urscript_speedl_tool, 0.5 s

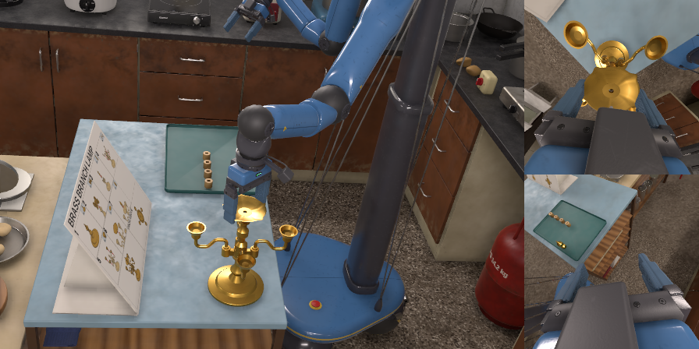R 15 862 2131, -50 67 -55, -74 0 67, 94. L 64 877 1143, 0 100 0, 68 0 74, 90. Base. Camera 1126, 7 56 82, 99 -12 0

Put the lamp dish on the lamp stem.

speedl(in_tool([0.000, 0.000, 0.000, 0.00, 0.00, 0.00]), a=5) # right
rq_move(0) # right
speedl(in_tool([0.000, 0.000, 0.025, 0.00, 0.00, 0.00]), a=5) # left
rq_move(30) # left
set_base([0.000, 0.000, 0.000])
